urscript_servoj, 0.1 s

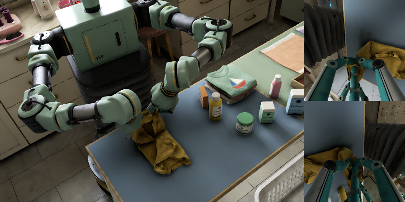R joints 89 20 -79 80 -115 137 45, 450 -63 945, -47 11 -87, -75 46 47, 0, tips 0 -10 144, 7 4 143, -5 4 142. L joints 94 22 -85 87 -98 119 69, 435 46 952, -44 -19 -88, 64 62 -46, 3, tips 0 10 144, 8 -4 144, -8 -5 144. Torso joints 276. Base. Camera 1124 -199 1704, -68 23 -70, 43 89 -12
servoj([1.5603, 0.3438, -1.3739, 1.4001, -2.0071, 2.3865, 0.7866]) # right
rq_move(254) # right
set_thumb([0.000, -0.010, 0.144]) # right
set_index([0.007, 0.004, 0.143]) # right
set_middle([-0.005, 0.004, 0.142]) # right
servoj([1.6418, 0.3887, -1.4863, 1.5109, -1.7135, 2.0801, 1.2080]) # left
rq_move(250) # left
set_thumb([0.000, 0.010, 0.144]) # left
set_index([0.008, -0.004, 0.144]) # left
set_middle([-0.008, -0.005, 0.144]) # left
set_torso([0.276])
set_base([0.000, 0.000, 0.0000])

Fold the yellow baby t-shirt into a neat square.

servoj([1.6083, 0.2747, -1.4605, 1.1856, -1.9892, 2.4354, 0.6598]) # right
rq_move(246) # right
set_thumb([0.000, 0.006, 0.135]) # right
set_index([-0.011, -0.007, 0.129]) # right
set_middle([0.011, -0.007, 0.130]) # right
servoj([1.6657, 0.3401, -1.5479, 1.3102, -1.6953, 2.1563, 1.0604]) # left
rq_move(242) # left
set_thumb([0.000, -0.006, 0.135]) # left
set_index([-0.012, 0.007, 0.129]) # left
set_middle([0.013, 0.007, 0.129]) # left
set_base([0.000, 0.000, 0.0001])
